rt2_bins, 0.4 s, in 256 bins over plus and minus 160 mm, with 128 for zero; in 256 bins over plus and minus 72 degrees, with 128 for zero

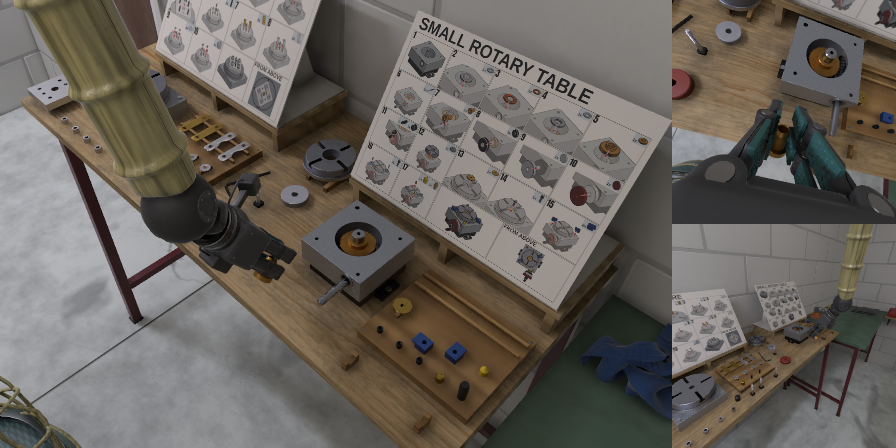R 580 -482 963, 55 -4 -83, -7 -100 0, 17. Base. Camera 181 -946 1650, 53 45 -71, 65 -76 0

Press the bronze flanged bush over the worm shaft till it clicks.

0 119 113 121 129 148 128 234 128 128 128
